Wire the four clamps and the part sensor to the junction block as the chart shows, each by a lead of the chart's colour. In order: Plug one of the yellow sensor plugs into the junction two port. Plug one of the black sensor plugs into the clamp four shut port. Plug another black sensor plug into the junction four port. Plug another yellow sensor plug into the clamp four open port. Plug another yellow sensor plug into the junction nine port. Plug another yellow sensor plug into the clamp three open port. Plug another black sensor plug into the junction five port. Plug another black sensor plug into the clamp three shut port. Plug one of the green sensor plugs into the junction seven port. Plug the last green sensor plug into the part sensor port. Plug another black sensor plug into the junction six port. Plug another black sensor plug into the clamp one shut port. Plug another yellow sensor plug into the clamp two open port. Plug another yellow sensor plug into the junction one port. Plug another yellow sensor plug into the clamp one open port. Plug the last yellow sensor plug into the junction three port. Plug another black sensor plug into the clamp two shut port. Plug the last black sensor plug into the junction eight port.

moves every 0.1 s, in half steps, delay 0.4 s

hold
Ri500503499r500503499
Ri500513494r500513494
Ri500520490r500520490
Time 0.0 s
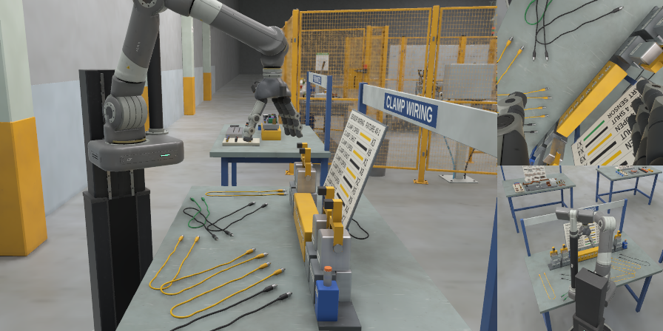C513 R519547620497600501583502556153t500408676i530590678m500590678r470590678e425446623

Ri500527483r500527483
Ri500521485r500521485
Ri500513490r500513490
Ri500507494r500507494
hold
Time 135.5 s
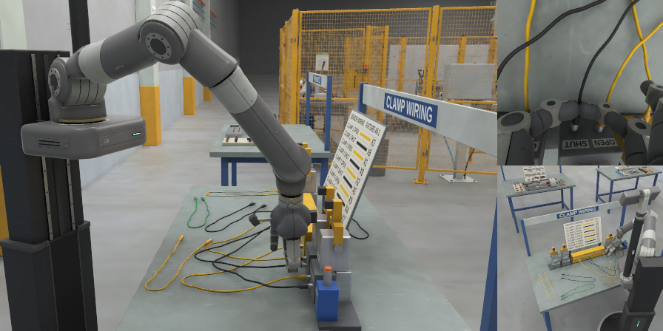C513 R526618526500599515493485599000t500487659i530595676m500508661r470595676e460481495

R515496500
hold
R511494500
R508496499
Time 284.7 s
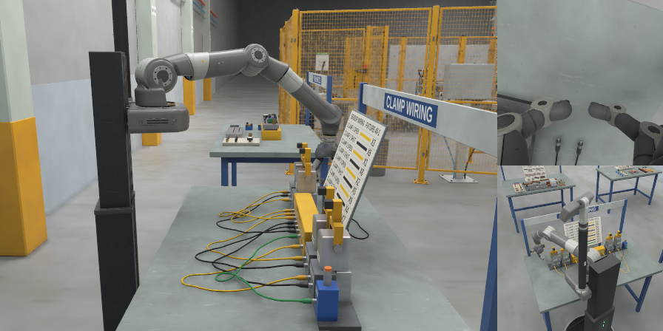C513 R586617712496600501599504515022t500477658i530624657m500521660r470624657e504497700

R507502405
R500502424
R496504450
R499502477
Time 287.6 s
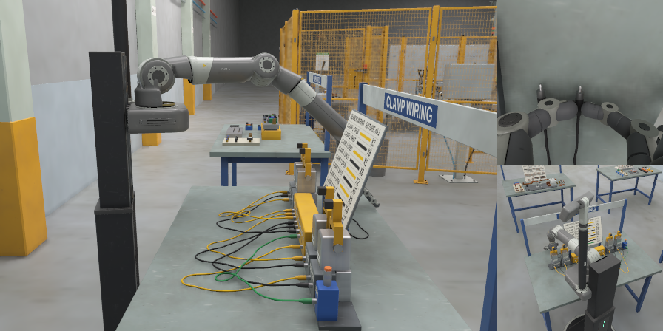C513 R592628679498600502600502508004t500484659i530624657m500511661r470624658e511502682

Ri500492505r500492505
R499498503i500493505r500492505
R500490511i500495504r500492505
R503484523500500500500i500494504r500492505
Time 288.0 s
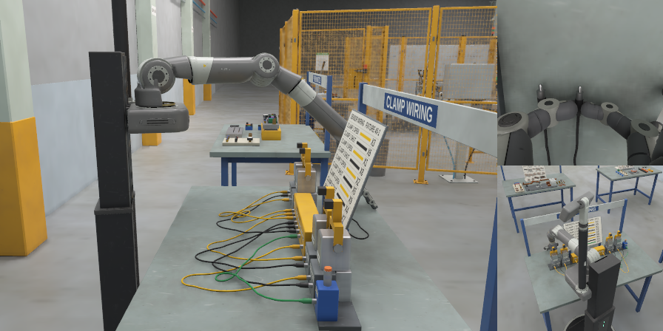C513 R592628679498600502600502508004t500484659i530614664m500511661r470614666e511502682

R508480543i500493504r500494504
R509480561499502498500i500492504r500496502
R505486576501506497500i500493504r500498501
R500494581501506497500
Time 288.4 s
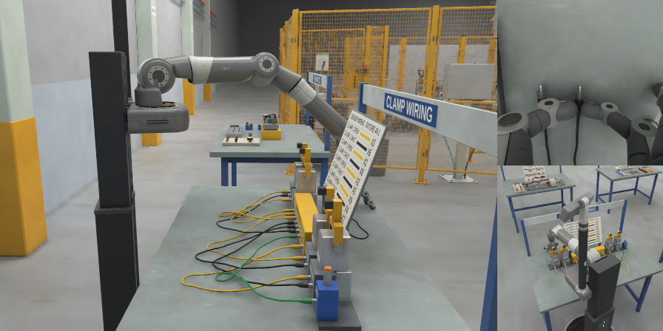C513 R592627680498600502600502508004t500484659i530607670m500511661r470605671e511501683

R491498580500506496500t500506496i500496502r500499500
R484500579500508496500
R474500575500508496500e473492553
R462502569500508496500r500497501
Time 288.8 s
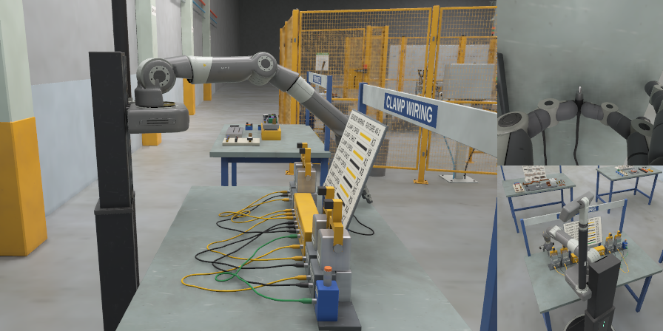C513 R593623695500600503600500505004t500484659i530598675m500511661r470600674e508502691

R452500565500508496500
R450500561501506497500r500496501
R453506557499504498500
R462514553
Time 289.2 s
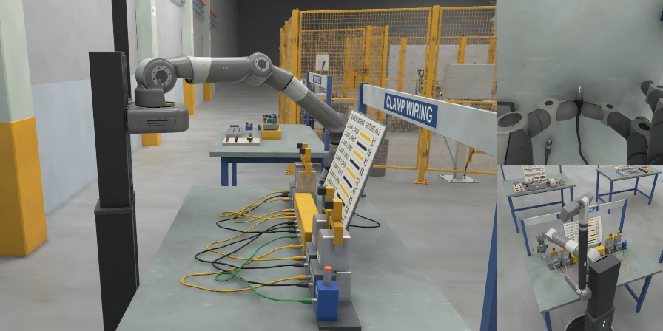C513 R589623711503600502600497500004t500484659i530595676m500511661r470599675e503501702

R475520539500502500500
R489522520t500504498m500494497
R498512505t500501499m500498499
Rt500499500m500501500
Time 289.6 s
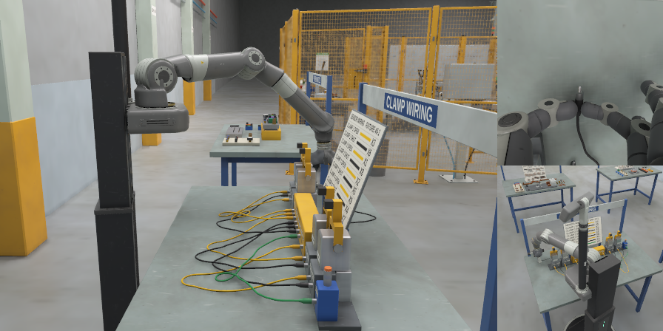C513 R579624725505600502600495495004t500484659i530595676m500511661r470594676e496497711

Rt500497500m500503500
Rt500496500m500504500
Rt500495500i500502499m500506500r500502499
Rt500494500i500512493m500508500r500514493
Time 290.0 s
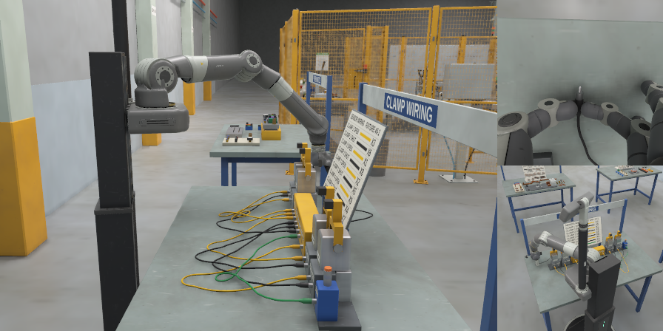C513 R576628729506600502600494495004t500484659i530595676m500511661r470594676e495499713

Rt500496499i500518490r500524486
Ri500523486r500518489
R500500500i500516489m500501499r500513491
Ri500510492r500509493
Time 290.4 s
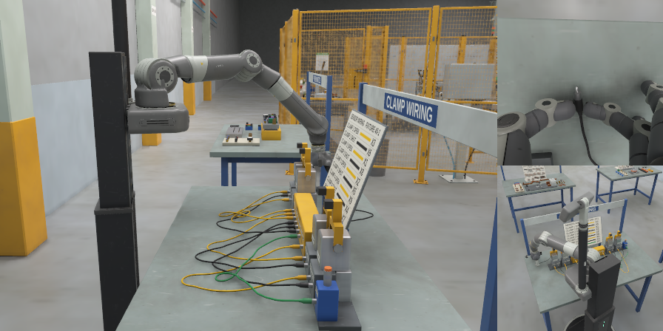C513 R576628729506600502600494495014t500480659i530596675m500516661r470596675e495499713

Ri500505495r500507494
R500494500
R496474500i500502498r500502498
R494456501500496500500
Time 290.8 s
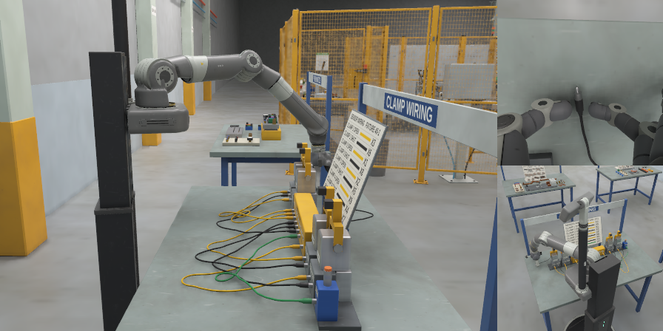C513 R576628729505600502600495495021t500477658i530620661m500521660r470619662e496499713

R494462502500480500500
R496480500499460503500r500501500
R499490498499442503500
R499490498499430503500
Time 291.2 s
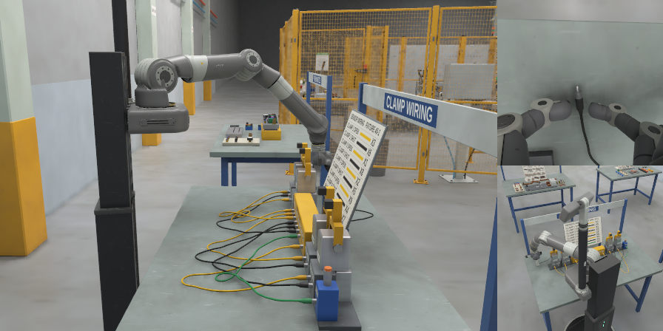C513 R576624729506600502600495495021t500477658i530624657m500521660r470624657e495494713

R497488499499426503500
R498488501499424503500e516490476
R500490500499424503500e514492477
R497494499499424503500e512494477
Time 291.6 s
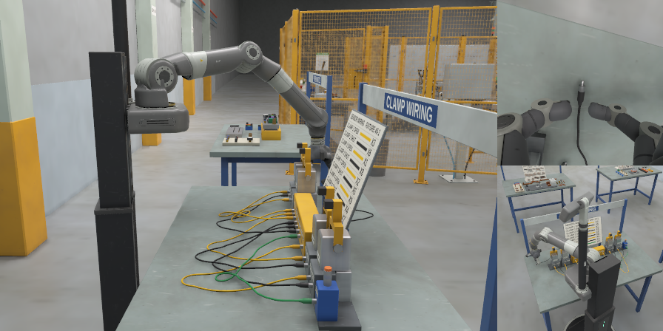C513 R575620730504600504595495530021t500477658i530624657m500521660r470625656e497489708

R497494499498424501500
R498492501498424501500
R500490500498424501500
R500492500498426501500
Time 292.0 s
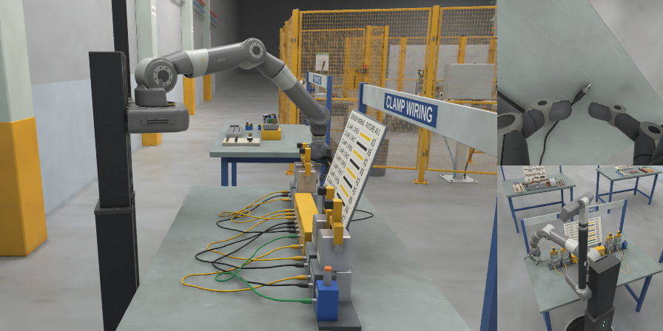C513 R575617731500600504562497578021t500477658i530624657m500521660r470625657e500487703

R500492500498426501500
R500492500498424501500
R502492499498424501500
R506494498497424499500
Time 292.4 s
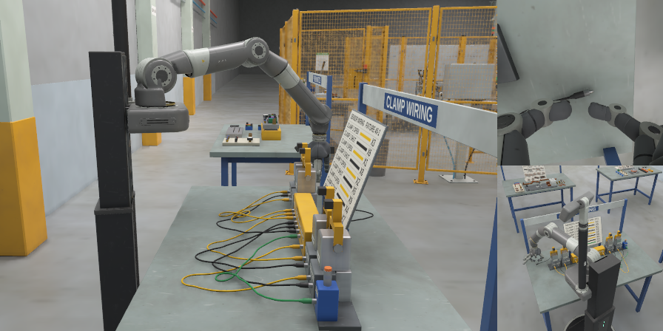C513 R573616732498600501507499600021t500477658i530624657m500521660r470625657e502486698

R511496500499426498500
R511498500499432498500
R508502499500448500500
R506502499500466500500
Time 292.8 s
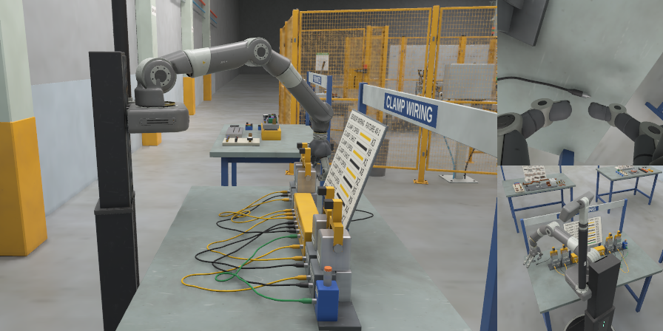C513 R572614731498600498451500587021t500477658i530624657m500521660r470625657e505486694

R504500500500484500500
R500500500
R499500498500500500500
R500500500
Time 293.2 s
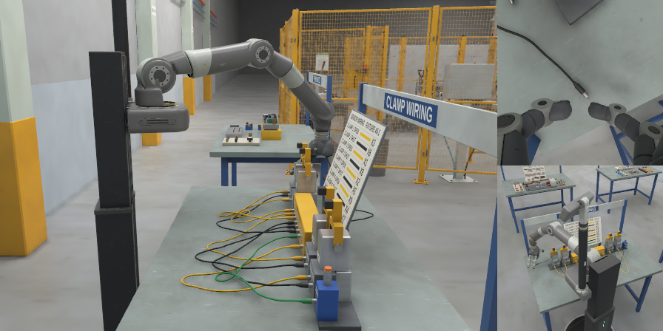C513 R574614731500600497417501555021t500477658i530624657m500521660r470625657e506488691

R499504498500498500500m500499500
R497516493500488500500t500502499i500498502m500497499r500498501
R496530486500478500500t500501500i500501500m500499500r500499500
R496540486500468500500t500502499i500499502m500497499r500499500
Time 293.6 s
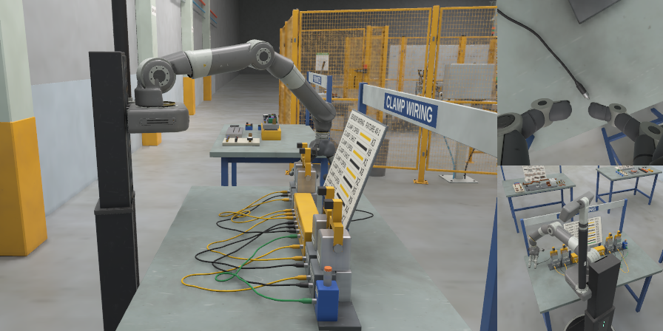C513 R574614731500600497414501551021t500477658i530624657m500521660r470625657e506489691

R495544489500466500500t500500501i500501500m500500501r500504496
R496542491499476498500t500500501r500503497
R498538494499488498500r500506494
R501530497
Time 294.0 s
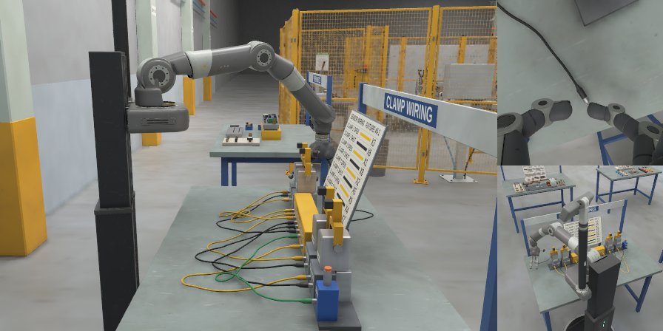C513 R573619729500600497409501541019t500478657i530625657m500519659r470620661e508492689

R499522498t500505500m500495500
R500510500502500499500
R500502500t500505500m500495500r500506495
R499502498500500500500t500504500m500495500
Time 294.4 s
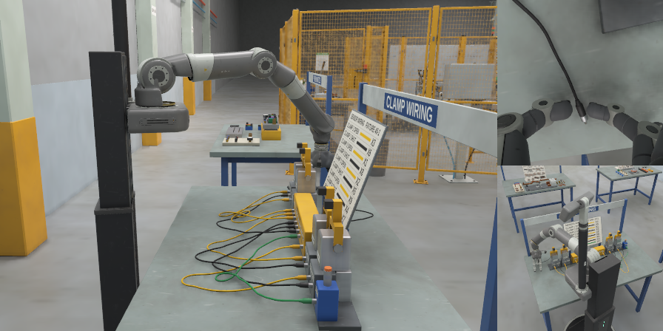C513 R572628727501600497403502526019t500478658i530624657m500519660r470618663e509499689

Rt500504500m500495500
R500500500t500504500m500495500
Rt500501499i500499501m500497499
Rt500503498i500495504m500494497r500497502
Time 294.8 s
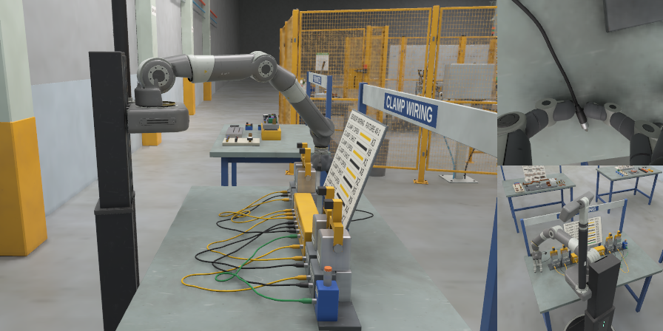C513 R572630727501600497403502526009t500482658i530625657m500514660r470621660e509500688

Rt500505497i500493506m500491495r500493506
Rt500503498i500492506m500495497r500493506
Rt500502499i500492506m500497499r500492506
Rt500503499i500492506m500496498r500492506
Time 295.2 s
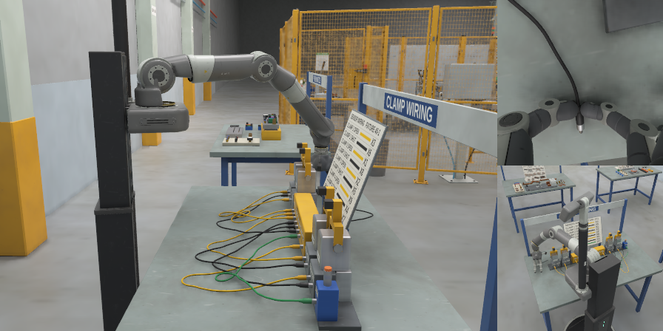C513 R572630727501600497403502526003t500485658i530624657m500510660r470624657e509500688

Ri500492506r500493505
Ri500492505r500492506
Ri500492505m500495498r500493505
Ri500492505r500495504
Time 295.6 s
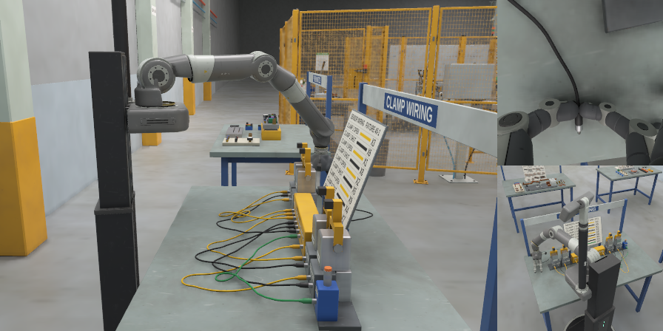C513 R572629727500600497403501526000t500486658i530617663m500509660r470617663e509500688

R504504498r500497502
R504502498i500494504r500499501
Rt500503498r500501499
hold
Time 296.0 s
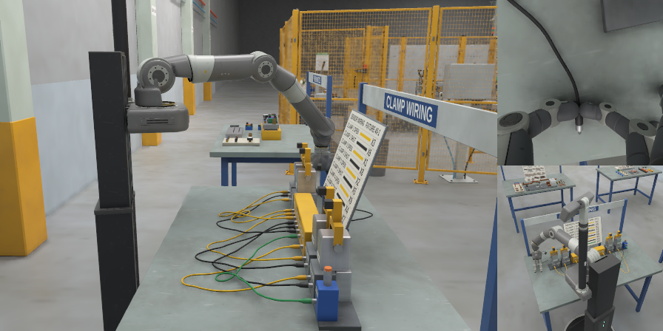C513 R572629727499600498403500526000t500486658i530613666m500509660r470614666e509500688

R502496499
R502472499
R503440503
R505400511e485422505
